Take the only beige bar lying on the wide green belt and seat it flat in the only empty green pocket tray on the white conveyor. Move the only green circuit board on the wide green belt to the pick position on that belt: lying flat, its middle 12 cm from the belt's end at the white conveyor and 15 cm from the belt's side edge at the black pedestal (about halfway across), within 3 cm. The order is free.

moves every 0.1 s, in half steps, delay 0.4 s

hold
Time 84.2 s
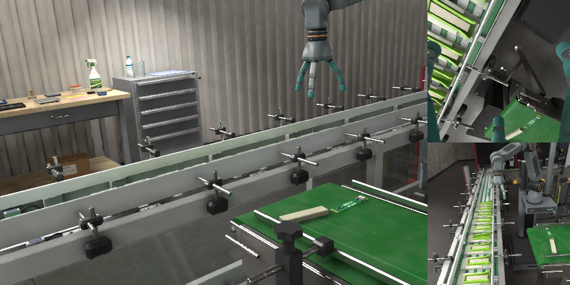C516 R579548566499600500556500417142t500418647i571541647m429541647e651471540

R500498500
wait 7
R499500496t500501500i499500500m501500500
R496506483t500512500i490494500m510494500
R488514462500502500500
R480522434500504500500t500511499i491495499m509495499
R473530410t500507499i491495499m509495499
R468536390500506500500t500506500i490495500m510495500
R465542377500506500500t500505500i490494500m510494500
R462544370500508500500t500506500i489494500m511494500
R461546366t500507500i490494500m510494500
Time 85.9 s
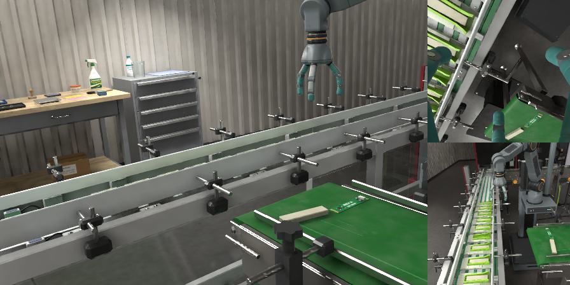C516 R577551560499600500555500416122t500431647i560534647m440534647e651471539

R461546366498508502500t500508500i490494500m510494500
R461544366t500508500i490494496m510494496
R461544366498508502500t500508500i490494493m510494493
R458542367t500509500i489494489m511494489
R458544367500508500500t500510499i495497494m505497494
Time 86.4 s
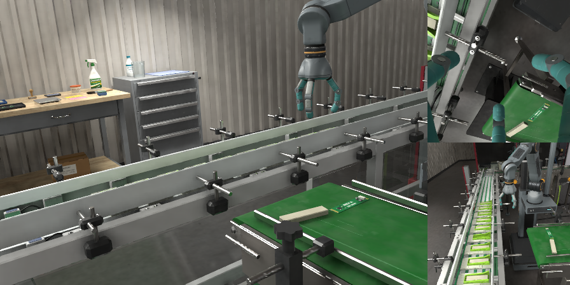C516 R570558539500600501552501414095t500440646i546527647m454527647e645473532

R460544368500508500500t500512494i496498494m504498494
R460546368t500512490i498499497m502499497
R460544368498506502500t500510491i499499499m501499499
R460546368498506502500t500508498i492495496m508495496
R460546368498508502500t500497503i500500499m500500499
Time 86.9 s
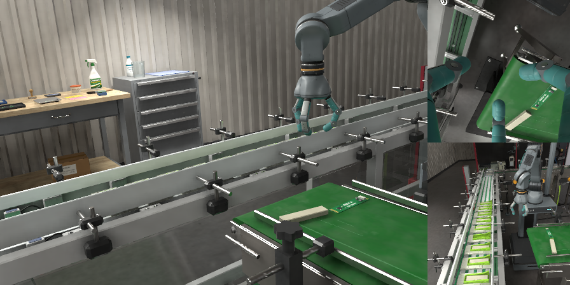C516 R561568510500600501547501412061t500455646i530518637m470518637e635478521

R460546368500508502500t500499500
R460544368500508502500t500500496
R458544367500506502500i502501501m498501501
R460544368498506502500t500501497
R463542377498506500500
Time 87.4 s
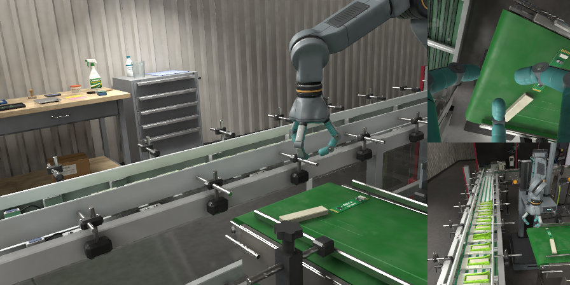C516 R554577484500600501543501410047t500465640i526515633m474515633e625488508

R468538388498506500500t500500499
R473530410
R481522432
R489512458
R495506478
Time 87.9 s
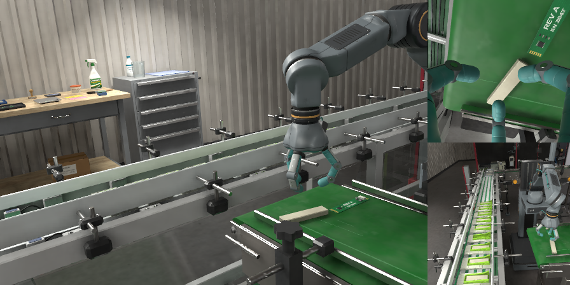C516 R546586458500600501539501408051t500467635i529517634m471517634e615504493

hold
hold
hold
hold
hold
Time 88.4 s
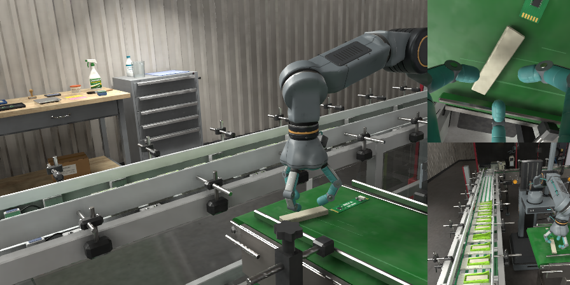C516 R543590447500600501538501407050t500467634i529517634m471517634e610517485

R502496502
R501494504
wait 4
R502512502500502502500
R502526502
R501538504
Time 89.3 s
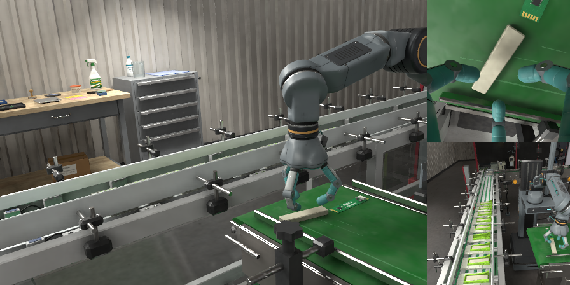C516 R542590447500600500538500407050t500467634i529517634m471517634e610517485

R501538504500502500500
R502534502
R502526502
R500516502
hold
hold
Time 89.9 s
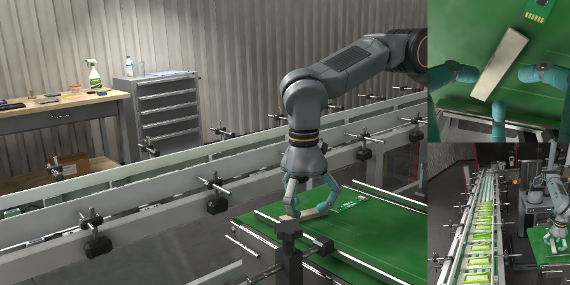C516 R542594447499600500537501407050t500467634i529517634m471517634e610518485

hold
hold
R502498500t500512499i490494499m510494499
hold
hold
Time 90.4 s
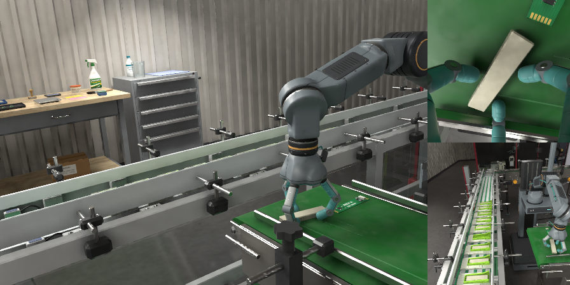C516 R542598447499600500536500407050t500467634i529517634m471517634e609519485

Rt500502499i499499499m505497499
Rt500505497i497498497m503498497
Rt500506497i497497497m503497497
R502498502m502497498
hold
hold
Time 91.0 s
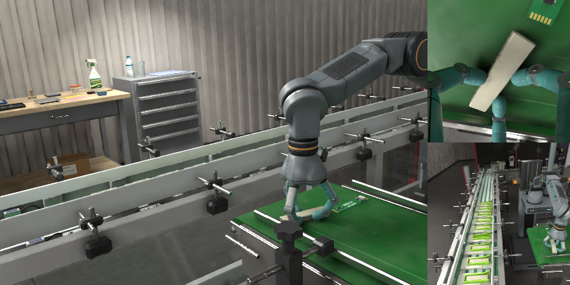C516 R542598447499600500536500407033t500475634i521513634m479513634e610519485

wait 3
R502490500
R502480500
R502462502
R501446504500502500500
R499420514500506500500
R496402526500512500500
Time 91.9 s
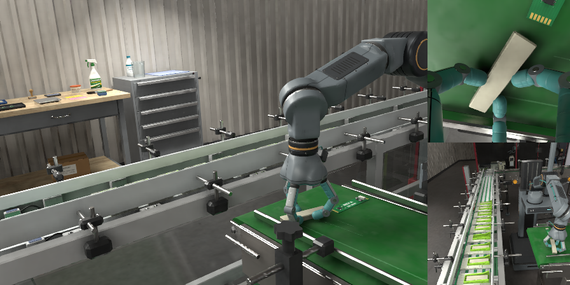C516 R542598447499600500536500407032t500476634i521513633m480513633e610519485

R493404537500512500500
R492422545500512500500
R494450536
hold
hold
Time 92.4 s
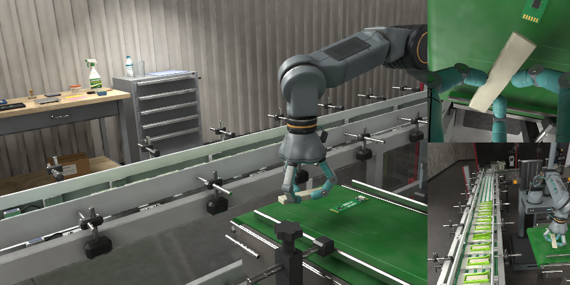C516 R542587449499600500534501406032t500476634i521513633m480513633e611516486

R501496504
hold
hold
R499496524500506500500
R493496550502512502500
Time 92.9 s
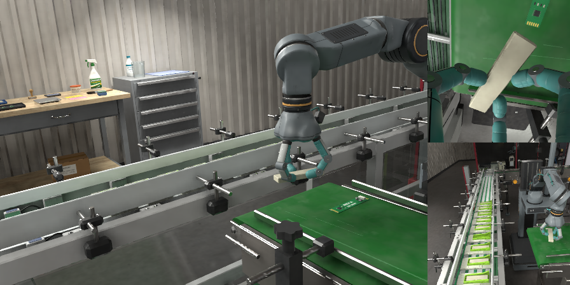C516 R541577455499600500529500404032t500476634i521513633m480513633e611512490

R487496583503524505500
R482496607503532507500
R480496623504540509500
R478496630504544509500
R480496633504548509500
R479498635504548511500
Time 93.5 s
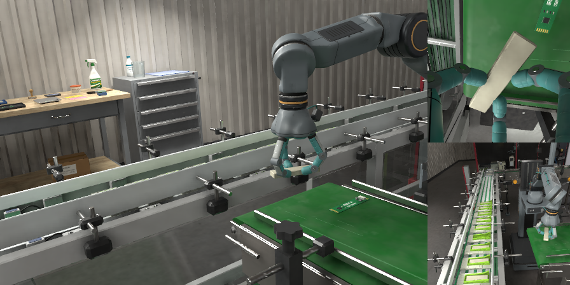C516 R539577462498600501522502402032t500476634i521513633m480513633e611509493

R477500634504548511500
R477500634504546511500
R476500632502546511500
R478500632501548513500
R478500632501548513500
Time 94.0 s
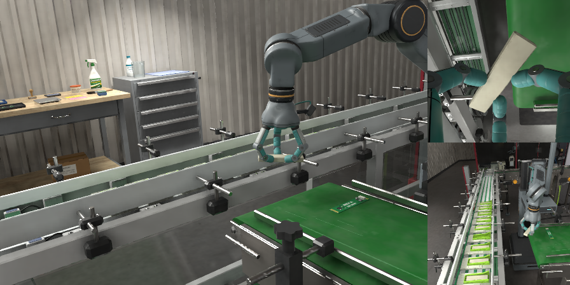C516 R535577488493600505491504400032t500476634i520513633m480513633e613501505

R478502632501548513500
R476502632501546513500
R476502632499546514500
R472506631499546514500
R469508628498546516500
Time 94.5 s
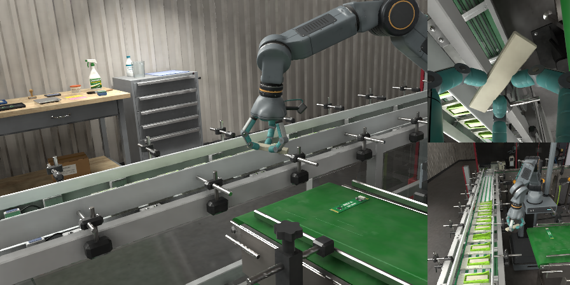C516 R530578514487599509460503408032t500476634i520513633m480513633e613498517

R461514626498546516500
R453516623496546516500
R449520616497538512500
R447522605498530510500
R454522584
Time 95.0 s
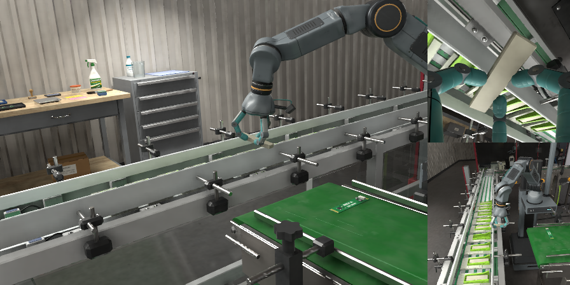C516 R524579539482598513434497425032t500476634i520513633m480513633e611499529

R463518563
R477510540
hold
hold
hold
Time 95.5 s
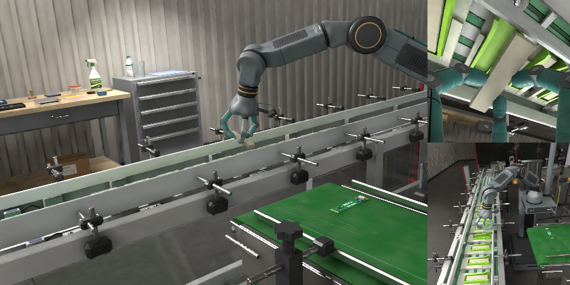C516 R514583558478596515420491441032t500476634i520513632m480513633e605509539

hold
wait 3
R503498497
hold
hold
hold
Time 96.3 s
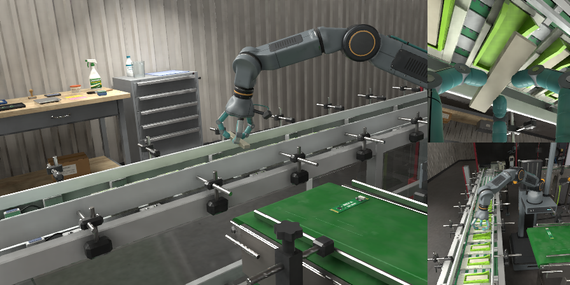C516 R511584563478596516419491442032t500476634i520513632m480513633e602514542

hold
R502514500
R502530500
R502548500
R502554500
R502554500
R502548500
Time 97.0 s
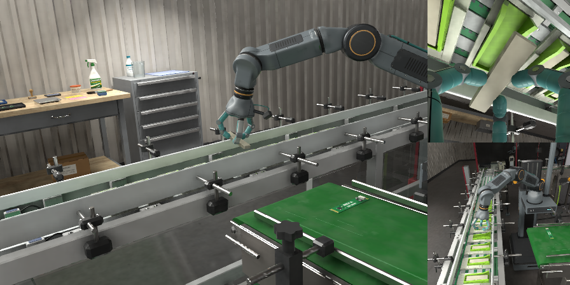C516 R511585563478596516419491442032t500476634i520513632m480513633e602514541

R502538500
R502530500
R502524500
R502520500
hold
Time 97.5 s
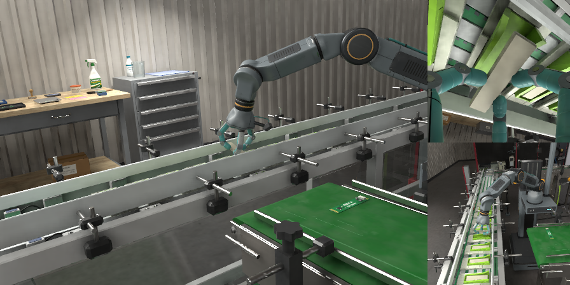C516 R511594563478596516419491442032t500476634i520513632m480513633e601517542

R502506498
hold
hold
hold
R500496500t500504498i499497499m502498498
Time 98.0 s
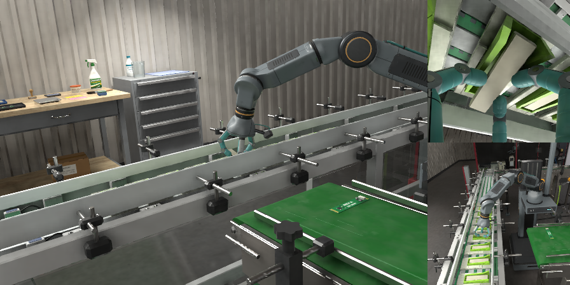C516 R512600563478596515419491442032t500476634i520513632m480513633e600518542

Rt500501500i500499500m501499500
R502492500t500499500i501501500m499501500
R502490500t500497500i503502500m497501500
R502484500t500495500i504503500m495502500
R502476498i504502500
R502460498t500497499i502500500
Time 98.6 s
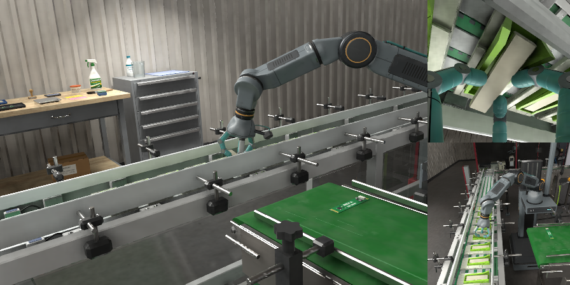C516 R511600563478596515419491442032t500476634i520513633m480513633e600519542

R505442495t500499499i501499500m498500500
R508426492i501499500
R513420489
R512438491
hold
